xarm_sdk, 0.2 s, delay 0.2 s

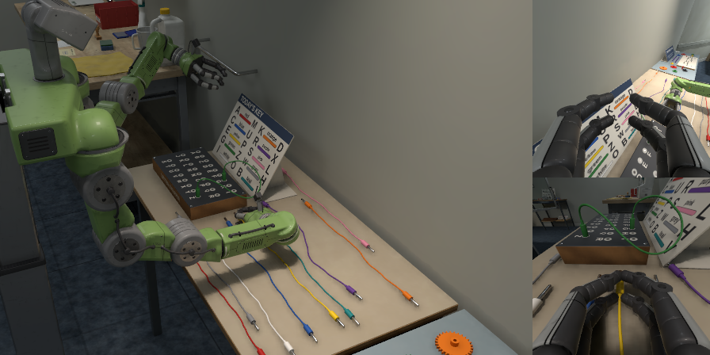R 544 72 27, -6 93 -37, 100 7 0, 0, tips 18 -5 147, 18 6 147, -18 6 146, -18 -12 147. L 616 417 356, 57 -74 -36, -79 -61 0, 21, tips 18 19 146, 18 -18 147, -18 -18 147, -18 19 146. Base. Camera -111 -1356 1051, 40 78 -49, 89 -45 1
right.set_servo_cartesian([544.3, 72.0, 27.1, 179.8, -68.2, 94.0])
right.set_gripper_position(0)
right.move_thumb(18.4, -4.7, 146.7)
right.move_index(18.4, 5.9, 147.0)
right.move_middle(-18.4, 6.0, 146.5)
right.move_ring(-18.4, -11.6, 147.2)
left.set_servo_cartesian([616.3, 416.5, 355.6, 179.4, -69.2, -52.0])
left.set_gripper_position(142)
left.move_thumb(18.4, 18.7, 146.5)
left.move_index(18.4, -18.5, 146.7)
left.move_middle(-18.4, -18.4, 146.5)
left.move_ring(-18.4, 18.9, 146.4)
base.move(0.0, 0.0, 0.0)

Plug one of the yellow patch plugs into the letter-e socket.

right.set_servo_cartesian([544.5, 71.5, 34.0, 179.9, -67.7, 93.9])
right.move_thumb(18.4, 10.4, 138.9)
right.move_index(18.4, -17.0, 134.1)
right.move_middle(-18.4, -14.4, 134.9)
right.move_ring(-18.4, 12.5, 135.5)
left.set_servo_cartesian([617.0, 416.3, 355.3, 179.4, -69.2, -52.0])
left.move_middle(-18.4, -19.1, 146.2)
left.move_ring(-18.4, 19.4, 146.5)
base.move(-0.1, 0.0, 0.0)
